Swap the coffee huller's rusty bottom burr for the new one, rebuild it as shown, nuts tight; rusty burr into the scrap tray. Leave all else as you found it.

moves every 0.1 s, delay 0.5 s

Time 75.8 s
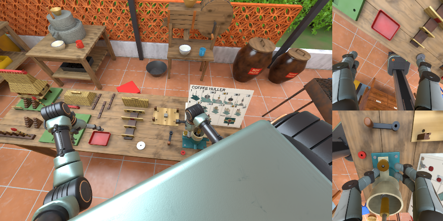C558 R536696331503600499508501600031t500474646i512523646m488523646e570628263 L391666314499600499590502544126t500575645i512426647m488426647e426620244 E474557

R478500513
R497499516i500498500m500493499
R514498516i500500501m500498500
R527498509
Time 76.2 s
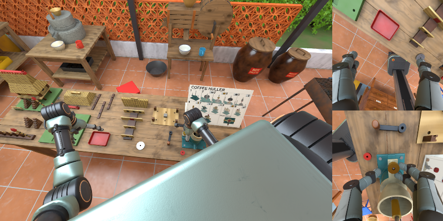C558 R531696326503600500509500600034t500476645i512530648m488525647e566629256 L390666314498600499590502544126t500575645i512426647m488426647e426620244 E474557

R533499500i500501500
R533499491
R522499486t500508498
R504500482
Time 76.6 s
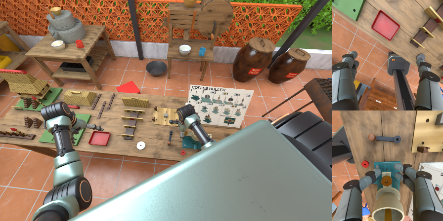C558 R526696332503600499508501600029t500476646i512522646m488523646e560630262 L391666314499600499590501544126t500575645i512426647m488426647e427620244 E474557

R487499483t500501500
R473499489
R467500497
R471500505i500492499
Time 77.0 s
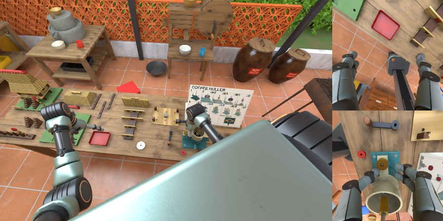C558 R537696331503600499508501600031t500475646i512523647m488523647e571628263 L391666314499600499590502544126t500575645i512426647m488426647e426620245 E474557

R479499512
R498499516i500498500m500493499
R512500516m500498500
R513500510
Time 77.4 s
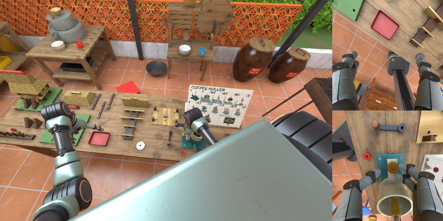C558 R531696326503600500508500600034t500476646i512529648m488525647e567629257 L390666314498600499590502544126t500575645i512426647m488426647e426620244 E474557

hold
hold
Rt500502499
R505500499
